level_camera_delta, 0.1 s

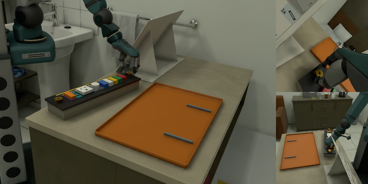R -11 410 1055, 0 100 0, 94 0 -35, 9, tips 12 30 124, 17 63 125, 6 45 69. Base. Camera 475, 3 43 90, 100 -6 0

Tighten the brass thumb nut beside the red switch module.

R500500500500500500491t504500500i498501500m500500500 B500500500
